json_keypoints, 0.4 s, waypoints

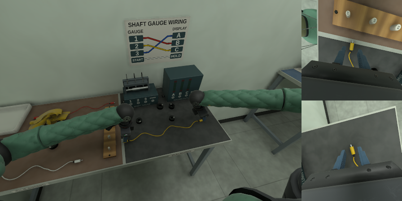R 603 -477 51, 0 -42 -91, -100 0 0, 36. L 562 36 61, 0 14 -99, 100 0 0, 36. Base. Camera 143 -22 742, 70 -16 -70, -22 -98 0
{"right": {"points": [602.8, -426.5, 160.1, 630.8, -477.3, 51.4, 574.7, -477.3, 51.4]}, "left": {"points": [562.1, 19.1, 179.6, 589.8, 35.7, 60.7, 533.7, 35.9, 60.9]}, "base": [0.0, 0.0, 0.000]}

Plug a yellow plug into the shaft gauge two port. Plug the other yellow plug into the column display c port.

{"right": {"points": [601.8, -426.9, 156.4, 632.1, -477.8, 47.9, 573.0, -477.9, 47.5]}, "left": {"points": [560.0, 19.2, 176.9, 590.0, 35.9, 58.1, 530.8, 35.6, 57.9]}}
